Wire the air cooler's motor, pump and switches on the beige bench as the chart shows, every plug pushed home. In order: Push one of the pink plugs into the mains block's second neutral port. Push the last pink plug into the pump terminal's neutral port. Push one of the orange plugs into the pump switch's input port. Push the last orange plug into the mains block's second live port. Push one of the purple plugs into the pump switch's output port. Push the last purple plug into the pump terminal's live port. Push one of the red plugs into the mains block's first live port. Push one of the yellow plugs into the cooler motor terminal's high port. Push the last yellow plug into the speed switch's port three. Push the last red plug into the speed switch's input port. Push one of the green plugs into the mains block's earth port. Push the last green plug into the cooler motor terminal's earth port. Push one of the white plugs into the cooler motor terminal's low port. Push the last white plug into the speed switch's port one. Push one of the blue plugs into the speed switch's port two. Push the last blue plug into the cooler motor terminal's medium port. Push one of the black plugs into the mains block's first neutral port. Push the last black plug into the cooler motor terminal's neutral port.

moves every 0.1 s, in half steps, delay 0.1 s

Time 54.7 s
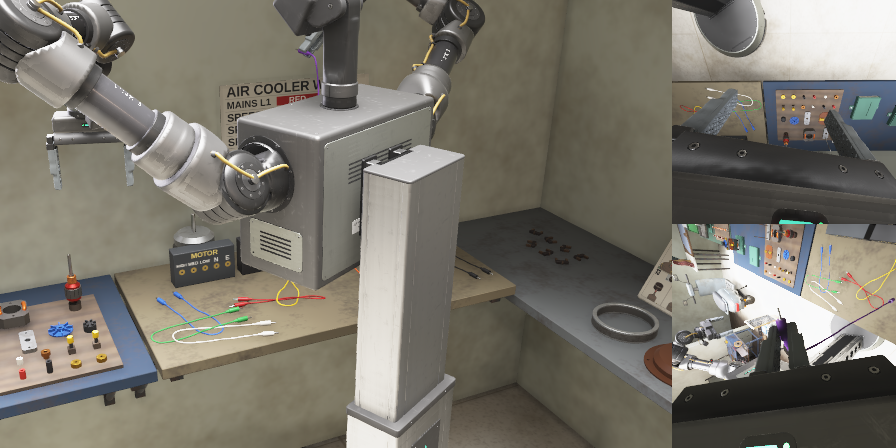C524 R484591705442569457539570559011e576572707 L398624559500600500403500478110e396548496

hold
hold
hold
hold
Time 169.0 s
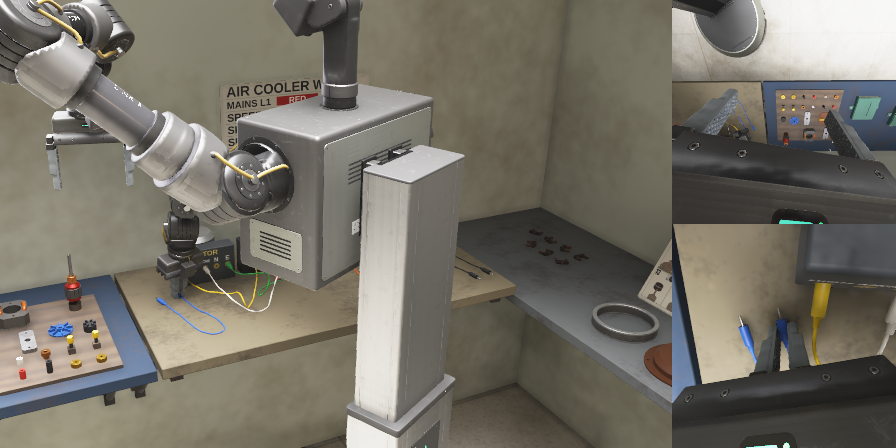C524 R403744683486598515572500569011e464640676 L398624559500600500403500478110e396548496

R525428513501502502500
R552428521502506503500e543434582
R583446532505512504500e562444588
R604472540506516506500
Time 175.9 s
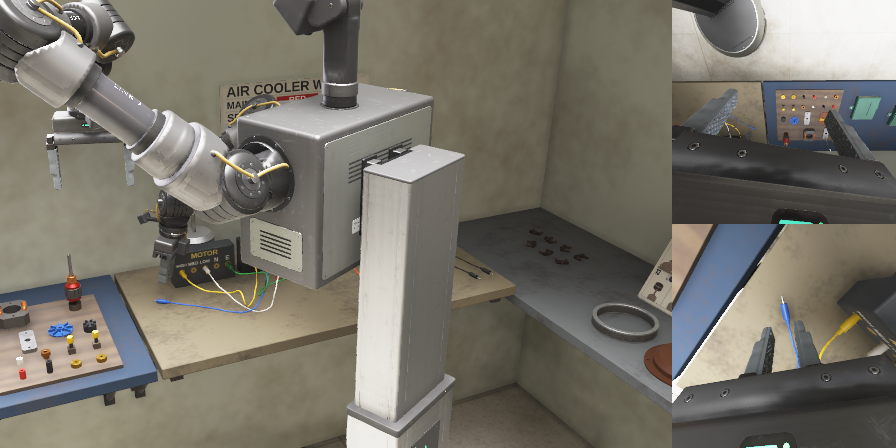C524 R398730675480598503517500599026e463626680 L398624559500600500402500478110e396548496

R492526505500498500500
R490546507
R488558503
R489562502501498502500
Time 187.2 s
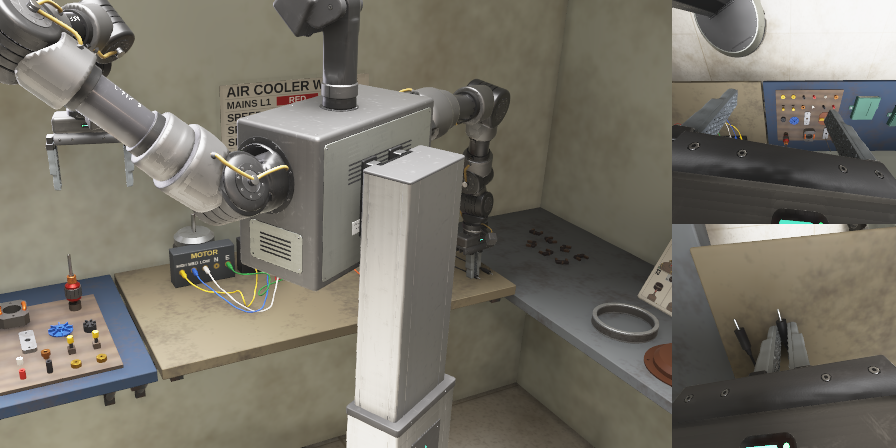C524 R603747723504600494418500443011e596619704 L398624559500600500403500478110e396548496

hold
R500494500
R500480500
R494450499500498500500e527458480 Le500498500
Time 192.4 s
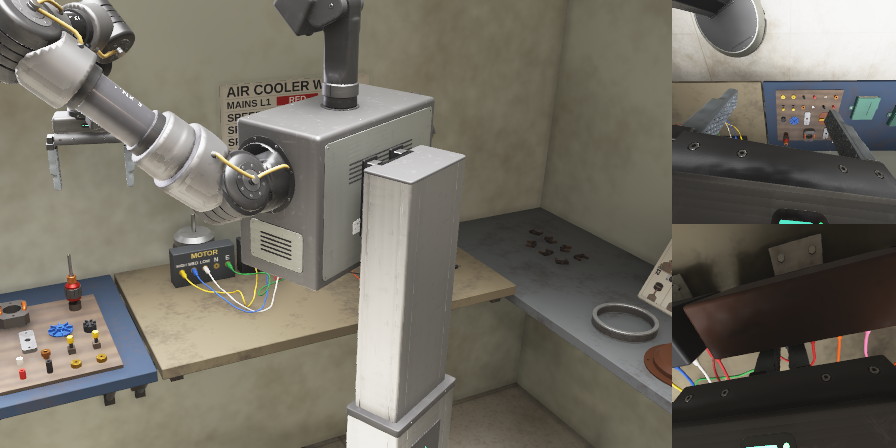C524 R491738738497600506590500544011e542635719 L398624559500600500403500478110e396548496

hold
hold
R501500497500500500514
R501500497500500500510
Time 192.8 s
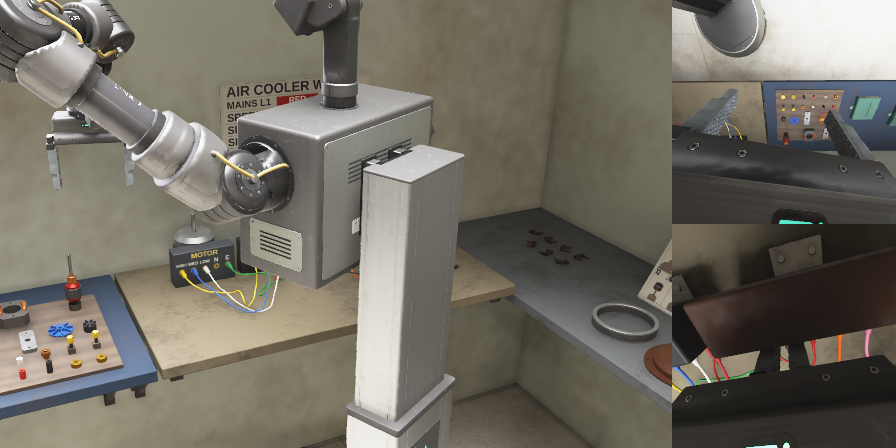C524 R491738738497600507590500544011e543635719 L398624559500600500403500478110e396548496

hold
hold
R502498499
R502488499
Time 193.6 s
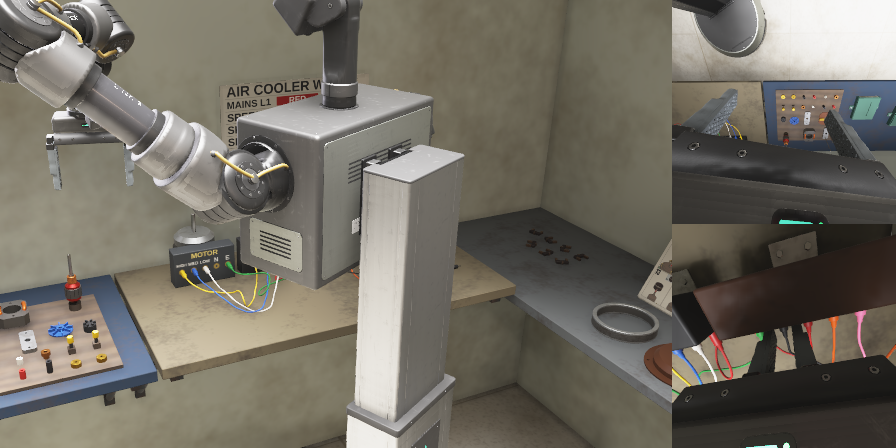C524 R493731735497600507590500544024e547632720 L398624559500600500403500478110e396548496

R577486483500518500500
R607496488501536502500
R629498493504554502500
R637498497506566501500
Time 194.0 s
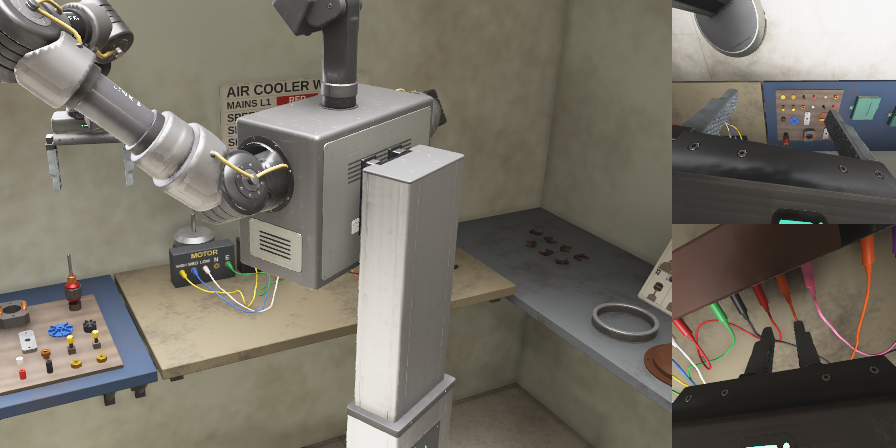C524 R513729733498600509598500521026e566628717 L398624559500600500402500478110e396548496

R640500500506572501500
R635500498506572498500
R634502497506572498500
R634502497506572498500
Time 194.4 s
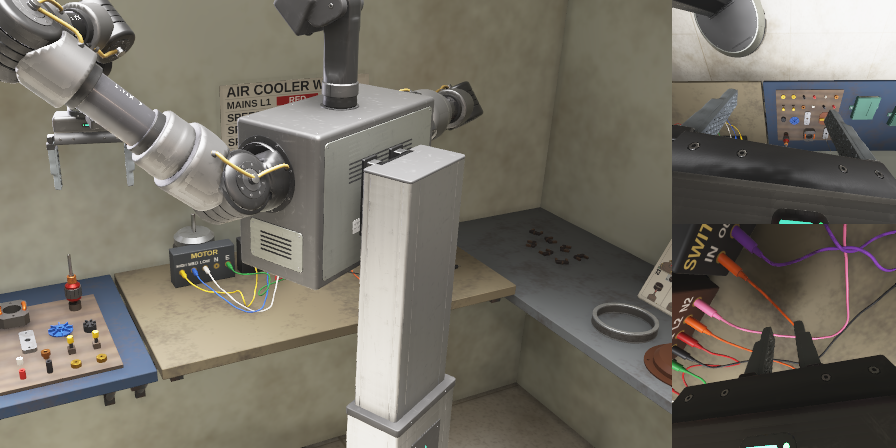C524 R542729733504599513595500469026e585621711 L398624559500600500403500478110e396548496

R639500498505572497500
R640498500504572495500
R638498499504572495500
R623500499504564495500
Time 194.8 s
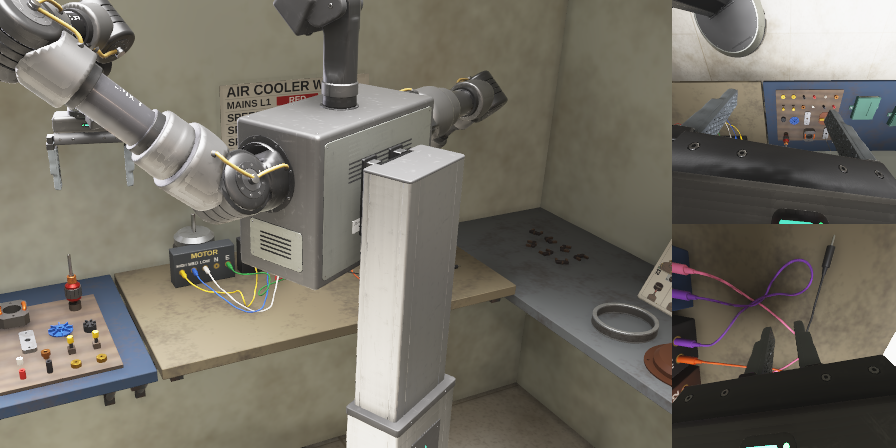C524 R571729733514598512567500426026e595613705 L398624559500600500403500478110e396548496

R606502498502556496500e527484480 Le501500502
R568502499501536497500
R537500502502520499500
R514500500
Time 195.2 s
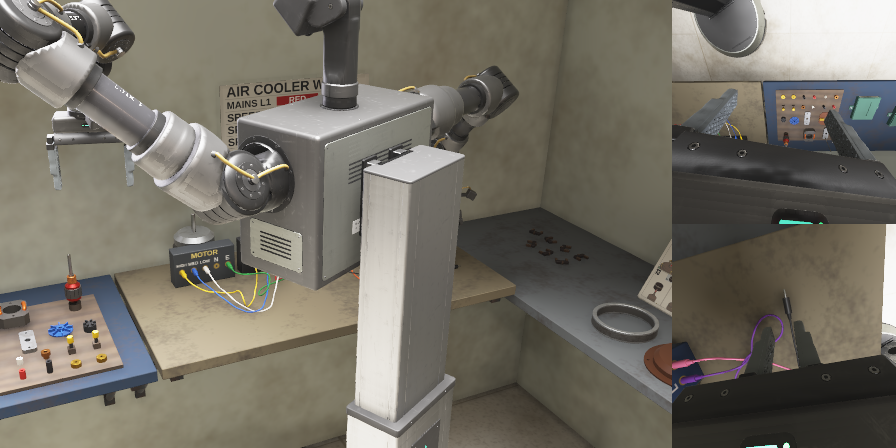C524 R587730734518598509543500410026e599611702 L398624559500600500403500478110e396548496

hold
hold
R506512501496498505495
R512530504493498512500
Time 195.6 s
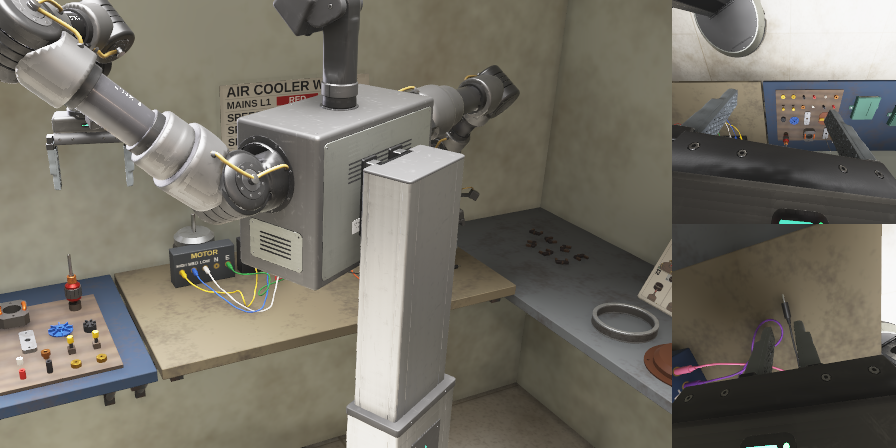C524 R588730734517598508543500410026e599611702 L398624559500600500403500478110e396548496

R519550504494498516500
R518562502492496517505
R513562501494496513500
R504554502
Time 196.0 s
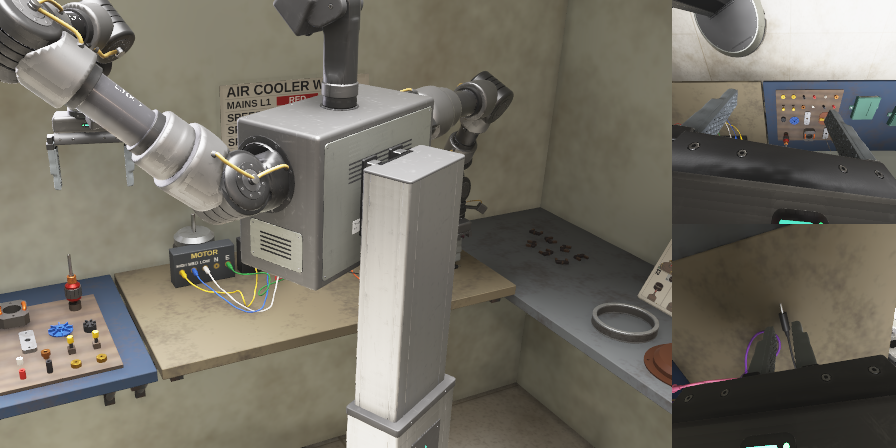C524 R591742734507600503545499411021e595617705 L398624559500600500402500478110e396548496

R500536500
R499518498502500499487
hold
hold
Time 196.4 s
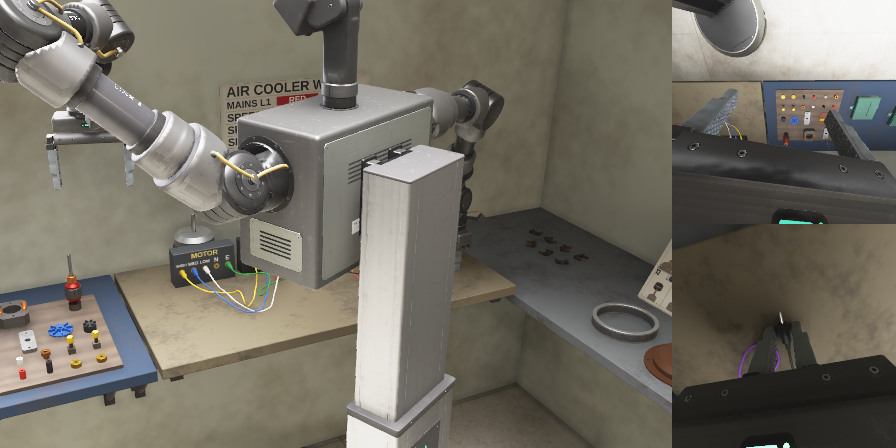C524 R591747734507600503545500411011e592621706 L398624559500600500403500478110e396548496

hold
hold
R500492500500500500496
R498478501
R492452498
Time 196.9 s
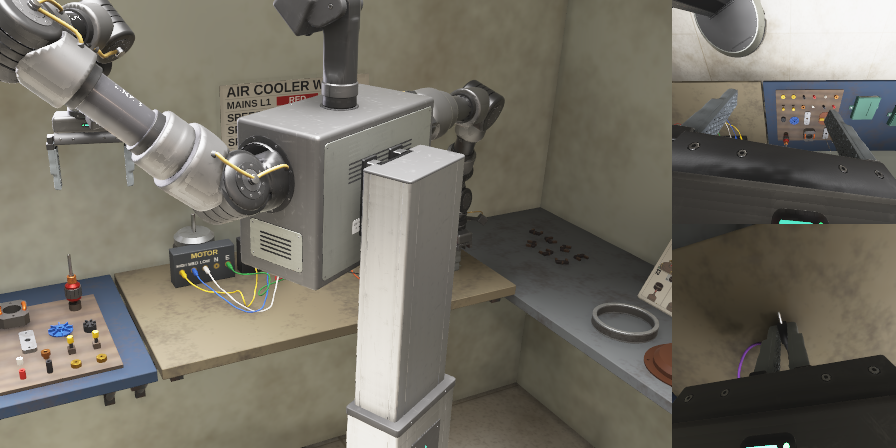C524 R591746734507600503545500411011e593619706 L398624559500600500402500478110e396548496

R477432494500498500500
R446428487502490499500
R411438481501480497500
R383462474503470493500
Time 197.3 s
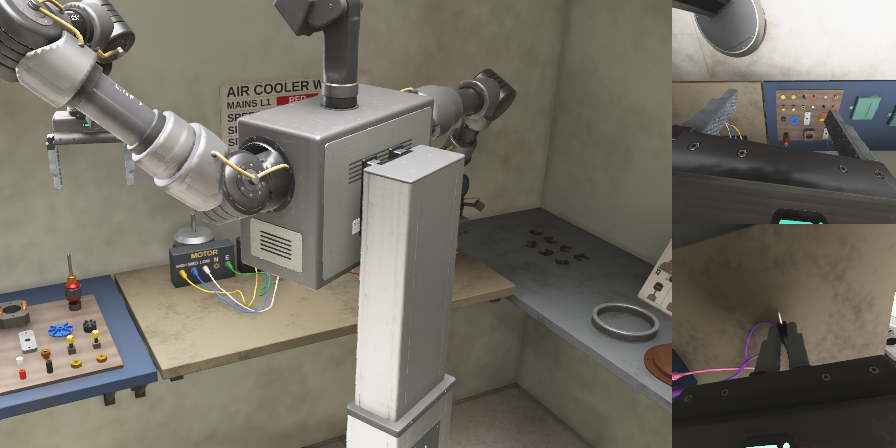C524 R584733733507600505549501413011e599611702 L398624559500600500403500478110e396548496

R368484469505462492500
R354498466505458492500
R356504465505458492500
R356504462506458494500
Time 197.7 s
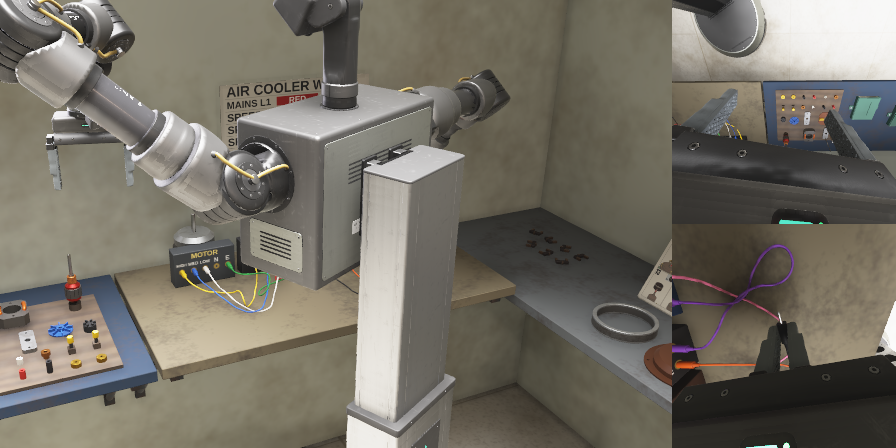C524 R556730726510599510570500429011e589618708 L398624559500600500403500478110e396548496

R357502459507460496500e399550546
R353500461508458495500e382552546
R354496466508458495500e367552538
R357498467508460495500e364552529
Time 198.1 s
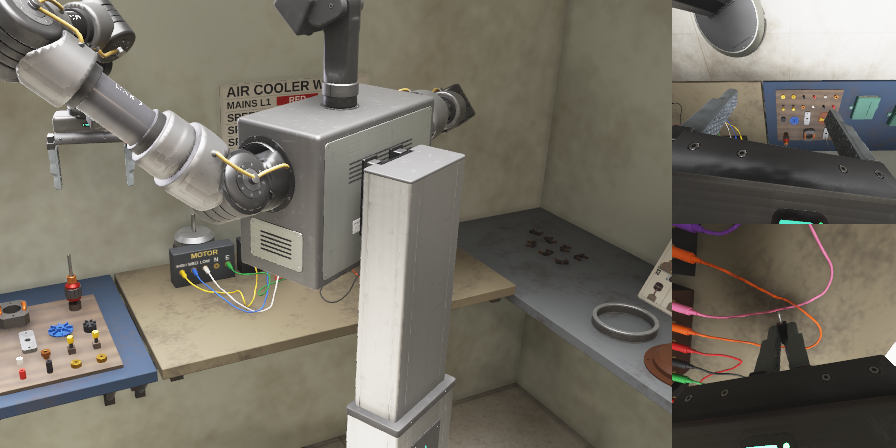C524 R527730717510598518588500453011e566629717 L398624559500600500403500478110e396548496

R357500467508460497500e352534522
R361502466508460497500e339506516
R358500465511458498500e329486508
R358498465511458498500e337490491
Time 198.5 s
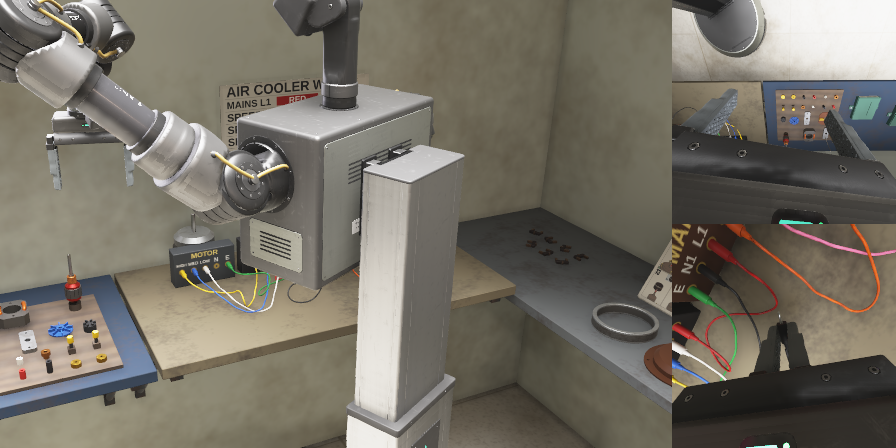C524 R497730710505596526598500481011e533632720 L398624559500600500403500478110e396548496

R360500464509460499500e348488479
R360500464509460499500e361492469
R358500465510458501500e377498461
R357502464508458502500e391506454
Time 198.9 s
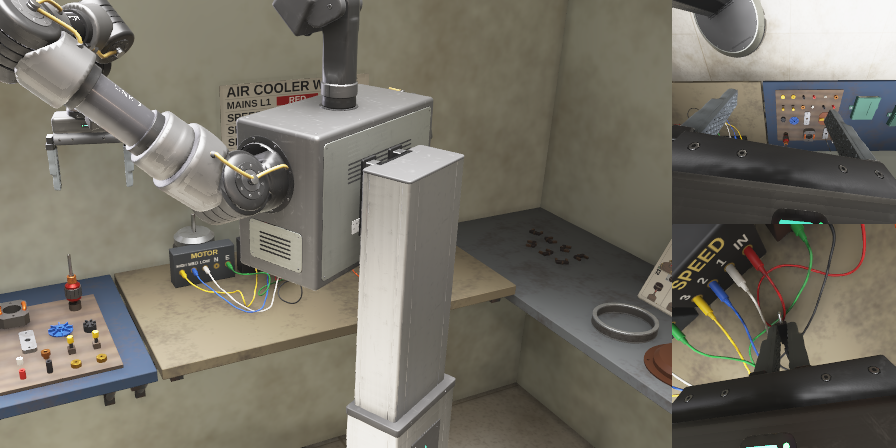C524 R468730702497594533599499510011e504631713 L397624559500600500403500478110e396548496

R362506463509460503500e405508452
R375512469508464505500e427520454
R393516474507468503500e445524459
R431516485504478502500e468518473
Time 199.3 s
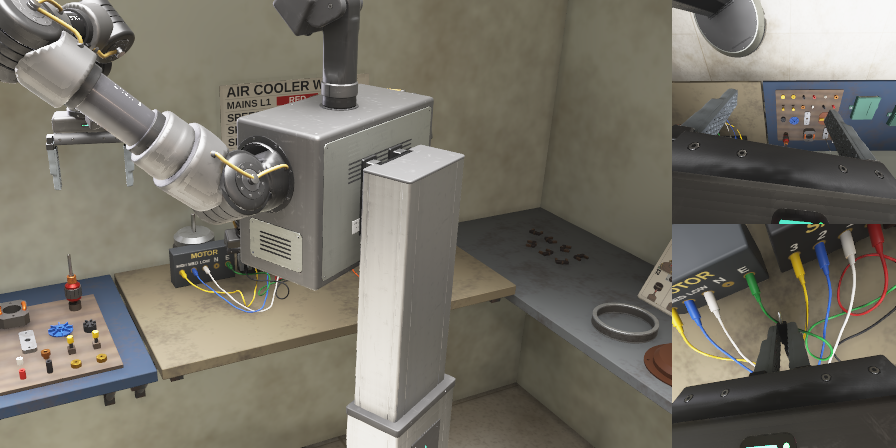C524 R440732695486592536593499537011e487634703 L397624559500600500402500478110e396548496

R464510492502488503500
R489504498
hold
hold
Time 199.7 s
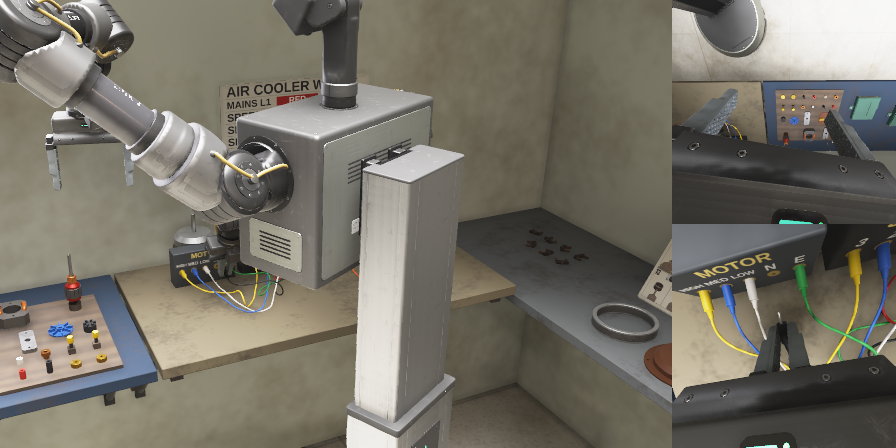C524 R433734693482591537590500544011e485635701 L398624559500600500402500478110e396548496

hold
hold
hold
R499504506491500497500
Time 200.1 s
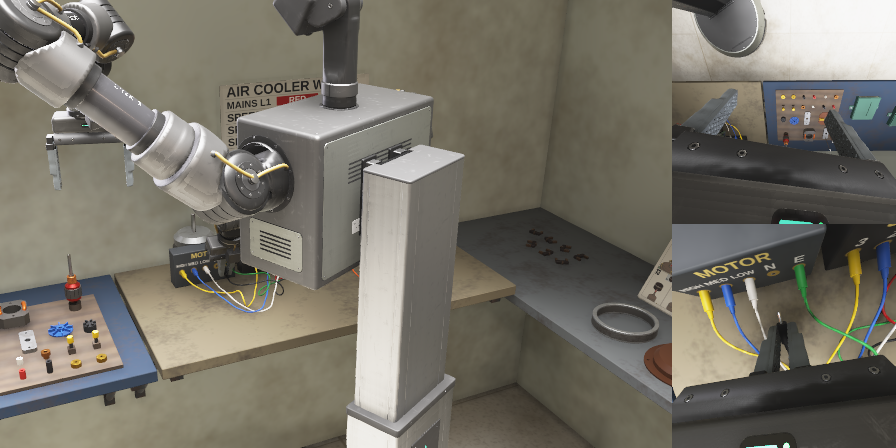C524 R433734693482591537590500544011e485635701 L398624559500600500403500478110e396548496

R496508512482500490500
R493514522471500485500
R489516526466500484500
R485514529467500486500
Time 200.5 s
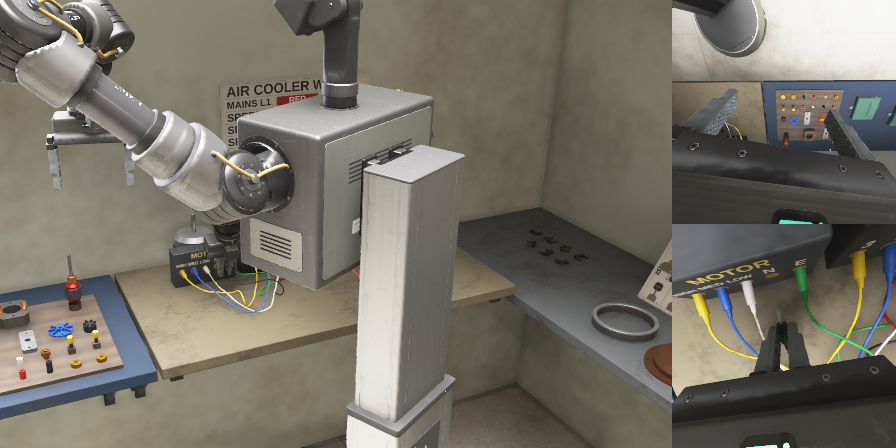C524 R432736696490597523590499544011e486635701 L398624559500600500403500478110e396548496

R486510526474500489500
R489504524484500494500
R491500520
R492498517
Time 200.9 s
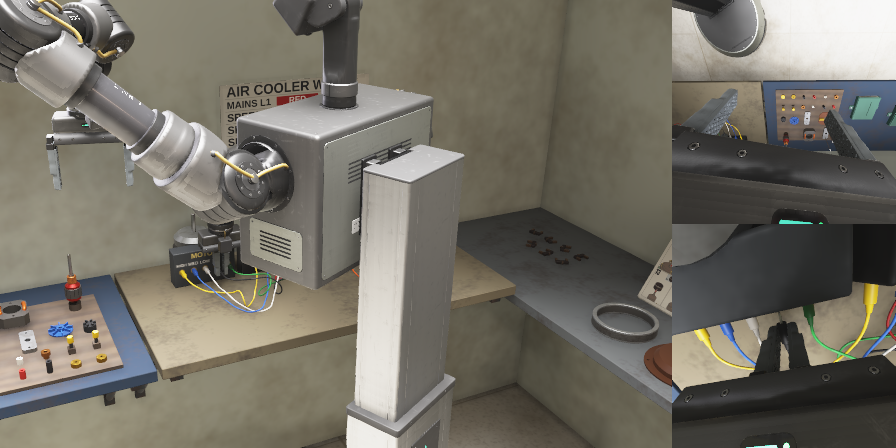C524 R429738702497600507590500544011e483636699 L397624559500600500403500478110e396548496

R492498517500500500500
R492500517
R492500517
R491500520
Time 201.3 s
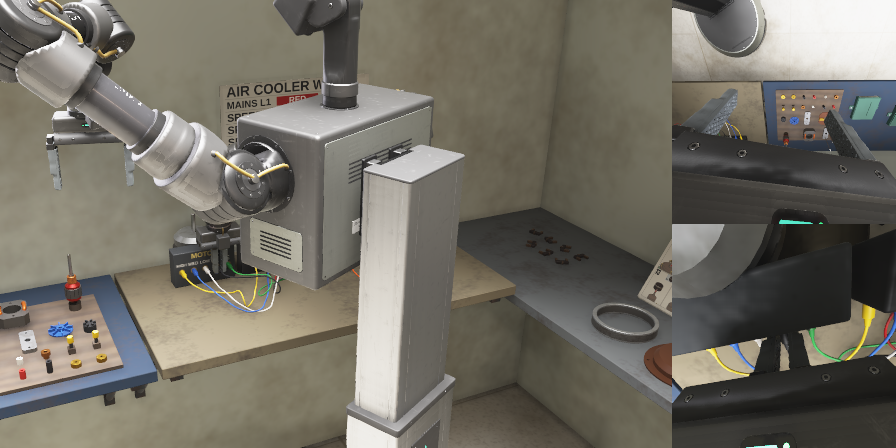C524 R428738705497600506590500545011e481636697 L398624559500600500402500478110e396548496

R491500523
R489500524
R489500526
hold
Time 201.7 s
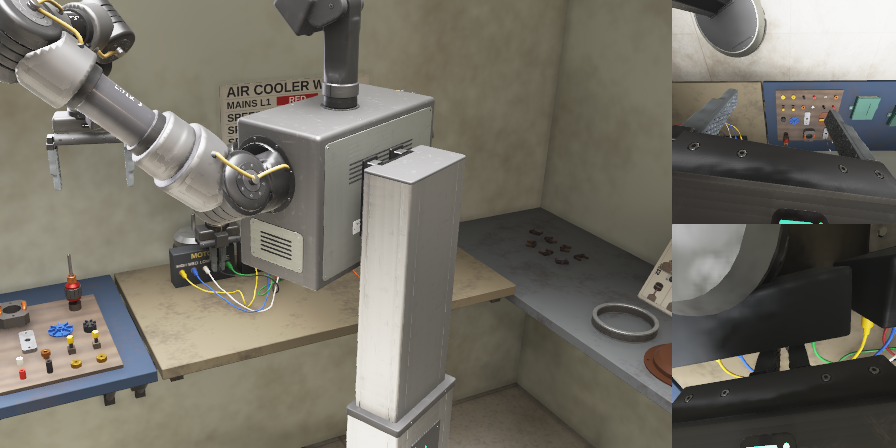C524 R427737707498600505589500545011e479636695 L398624558500600500403500478110e396548496

R491500520
R497500509
R501500497
R502500496
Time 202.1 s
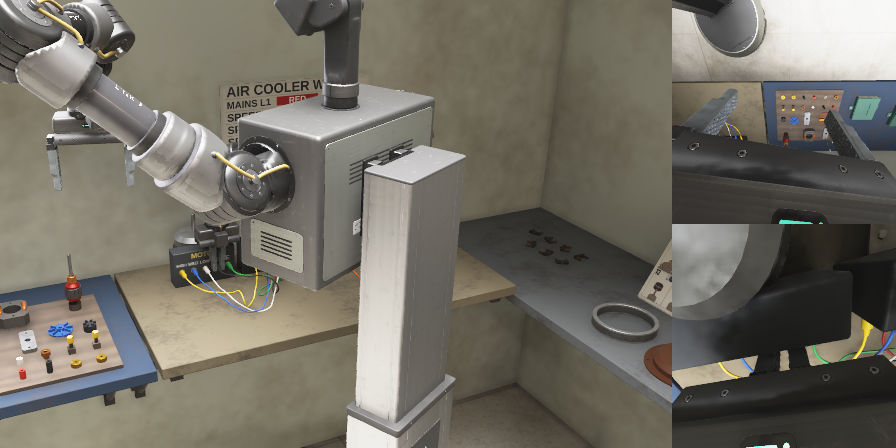C524 R427738707498600505590500545011e480636697 L398624559500600500403500478110e396548496

hold
hold
hold
hold
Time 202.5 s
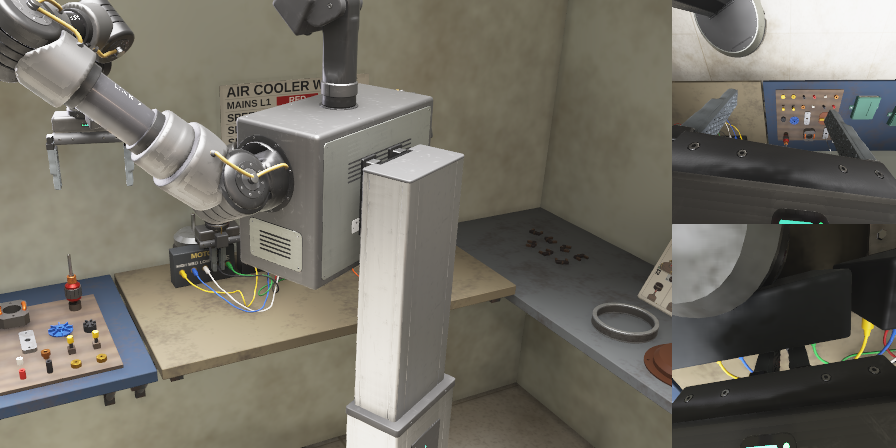C524 R427738707497600507590500544011e481636697 L398624559500600500403500478110e396548496

R501498497500500500514
R501498497500500500510
hold
hold
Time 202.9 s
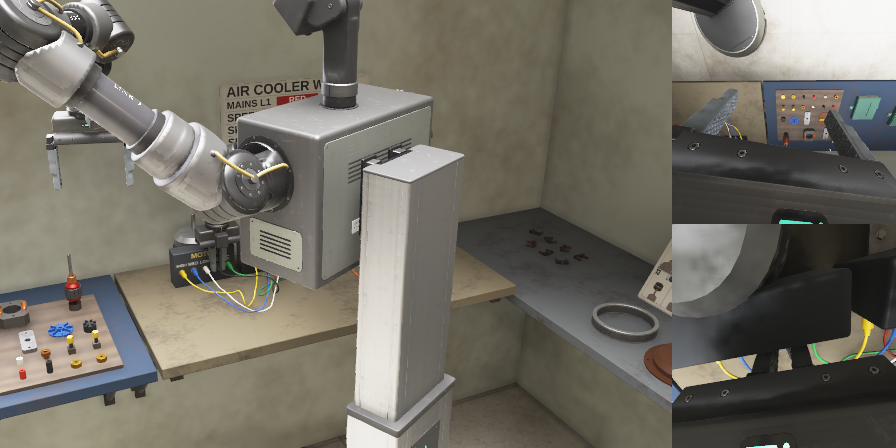C524 R427738707497600507590500544021e481636697 L398624559500600500403500478110e396548496

hold
hold
R502498499
R502490496
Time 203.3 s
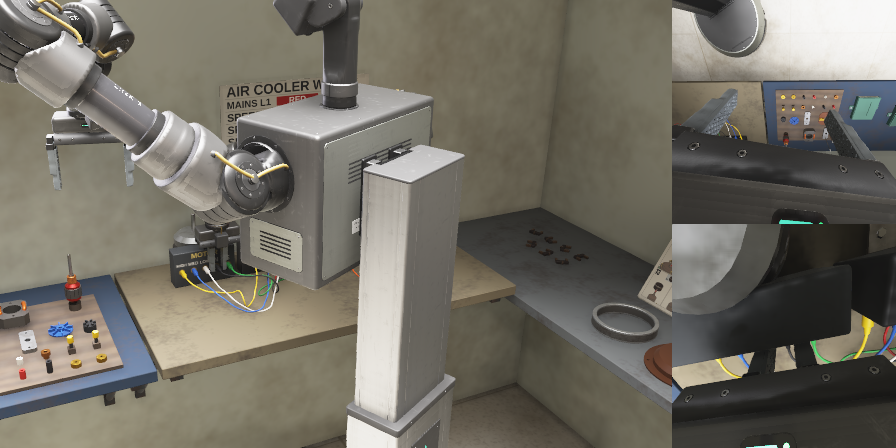C524 R427737706497600507590500544021e481636697 L398624559500600500403500478110e396548496

R506468491
R515440483
R528416477503500501505
R550398475507498503500e556428554
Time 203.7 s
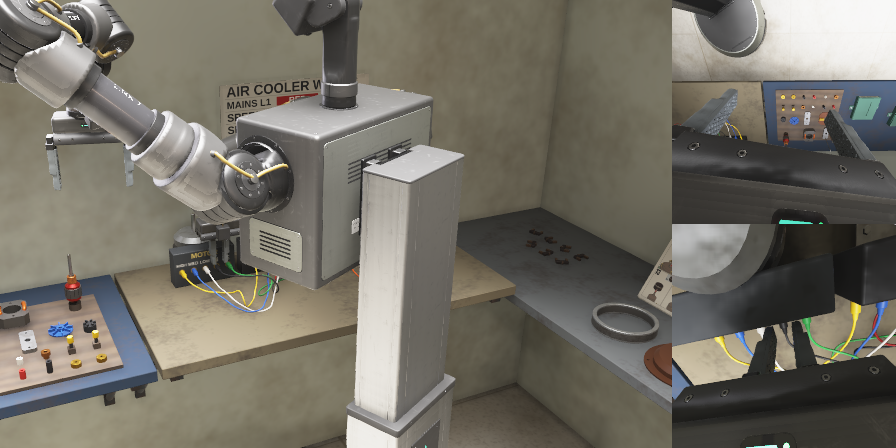C524 R430726703496600508590500544021e486629703 L397624559500600500403500478110e396548496

R571398478514494507500
R591414482524490511500
R600434485531488515500e573446539
R611458488539486520500e561460527
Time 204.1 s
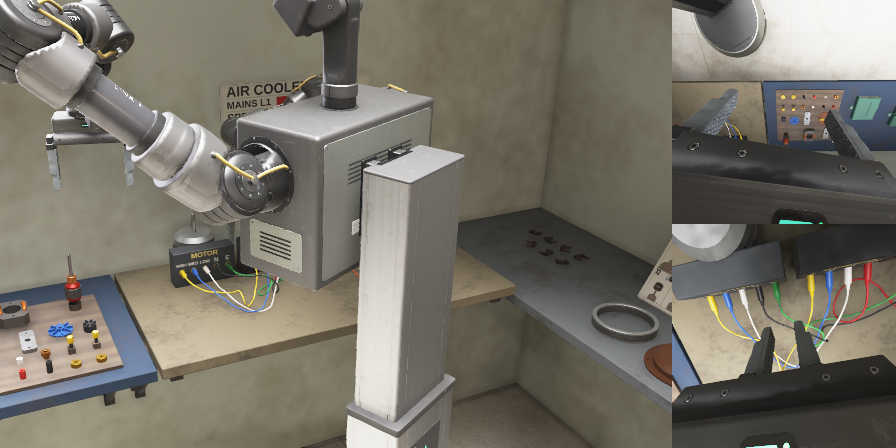C524 R447708700487596523587500550026e501615714 L398624559500600500403500478110e396548496

R610480486541486523500e532472513
R598496486537486524500e499484498
R582498487529488519500e459482484
R551500491519492511500e444490477 Le499502498
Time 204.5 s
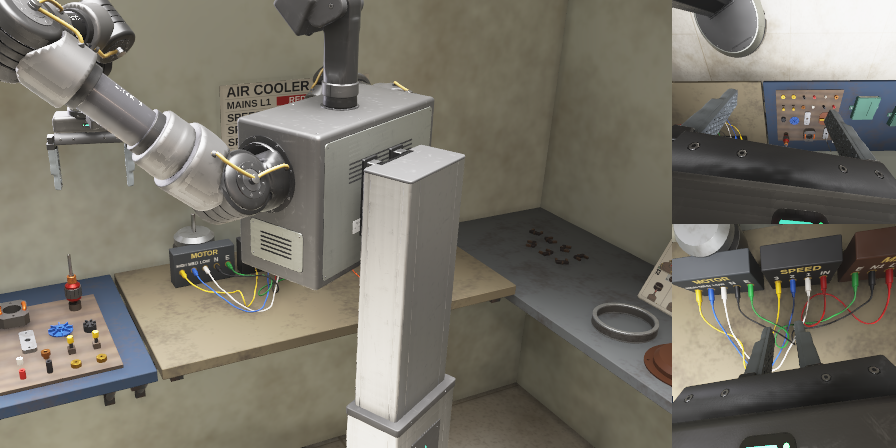C524 R467705697468584544581500558026e502611715 L398624559500600500403500478110e396548496

R523500495510496505500e451496479
R506500498e472494487
Re491500497
hold
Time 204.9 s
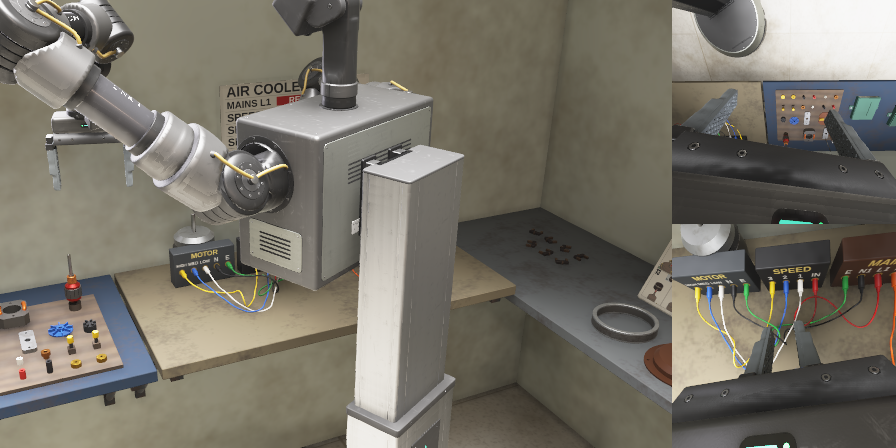C524 R470705697465581547580500560026e496610712 L397624559500600500402500478110e396548496

R503500501
hold
hold
hold
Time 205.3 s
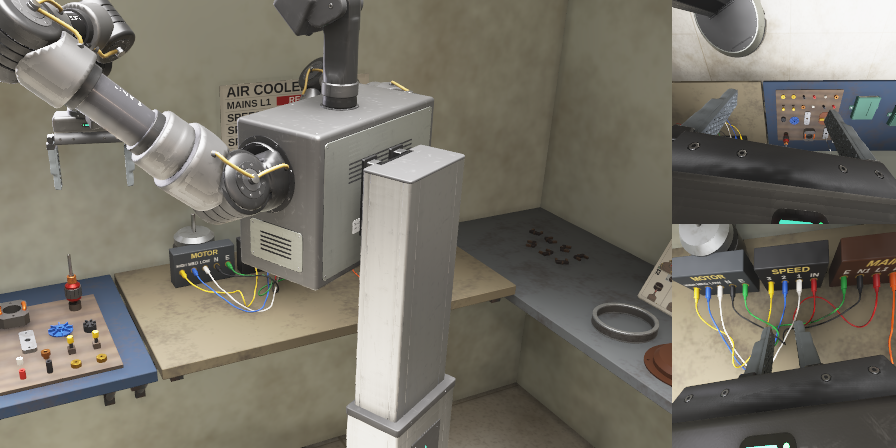C524 R471705697465581547580500559026e496610712 L398624559500600500403500478110e396548496

hold
hold
hold
hold
hold
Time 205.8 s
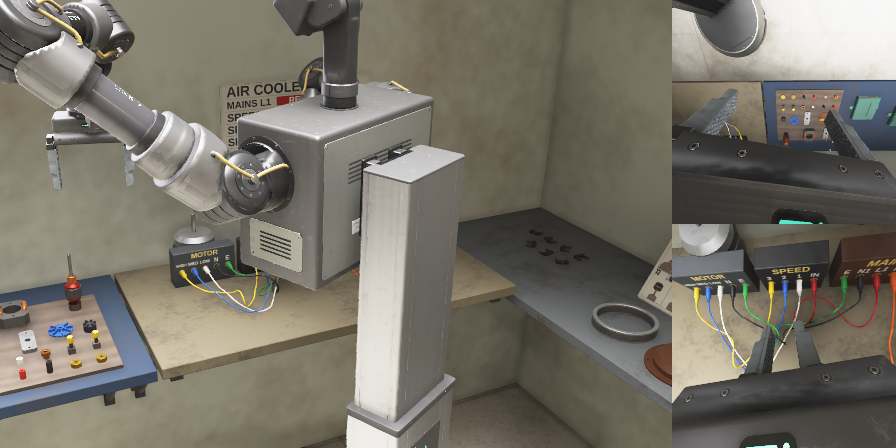C524 R470705697465581547580500559026e496610712 L398624559500600500403500478110e396548496

hold
hold
hold
hold
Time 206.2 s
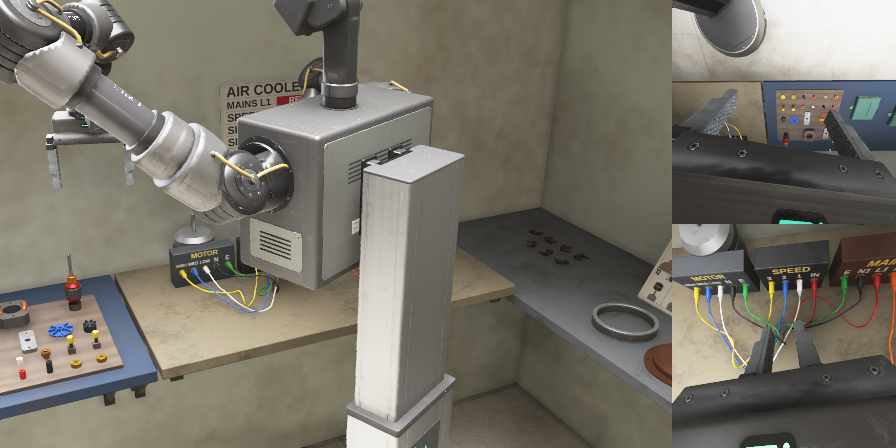C524 R470705697465581547580500559026e496610712 L398624559500600500403500478110e396548496

hold
hold
hold
hold
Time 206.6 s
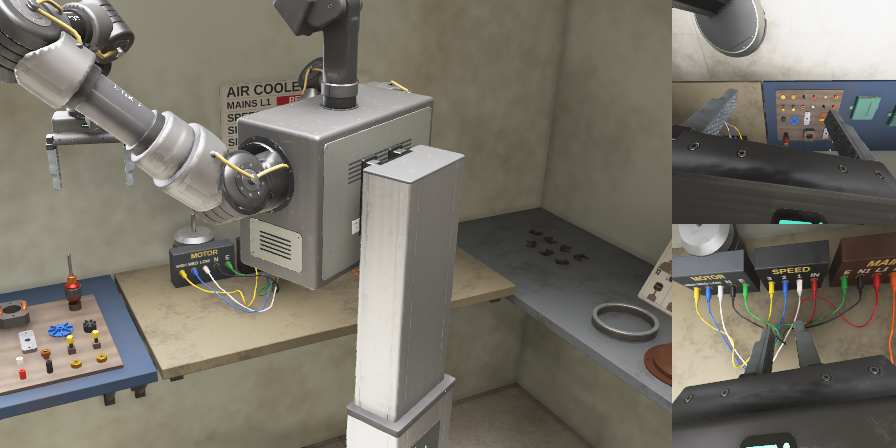C524 R470705697465581547580500559026e496610712 L398624559500600500403500478110e396548496

done
